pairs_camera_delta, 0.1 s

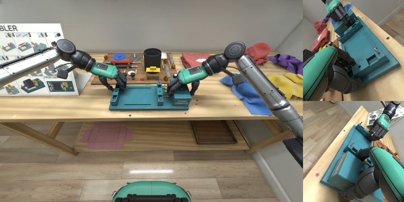R 125 -28 447, -16 62 77, -99 -9 -13, 73, tips 16 1 125, 23 89 126, 5 89 125, -10 43 56, -22 41 51. L -162 -55 482, 17 61 78, -99 11 12, 26, tips 14 -26 124, 20 -67 126, 3 -67 126, -13 -69 122, -28 -64 110. Base. Head 0 34. Camera 373, 0 -65 -76

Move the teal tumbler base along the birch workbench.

R: position x=+0 y=-3 z=-3 grip=+16 thumb thumb_x=-1 thumb_y=-6 thumb_z=-1 index index_x=+0 index_y=+9 index_z=+0 middle middle_x=+1 middle_y=+10 middle_z=+0 ring ring_x=+0 ring_y=-2 ring_z=+6 little little_x=+1 little_y=-2 little_z=+5 | L: position x=+0 y=-3 z=-3 grip=+18 thumb thumb_x=+1 thumb_y=+9 thumb_z=-1 index index_x=+1 index_y=-10 index_z=+0 middle middle_x=+1 middle_y=-10 middle_z=+0 ring ring_x=+0 ring_y=-10 ring_z=+0 little little_x=+1 little_y=-15 little_z=+0 | base forward=+0 left=+0 turn_left=+0.0
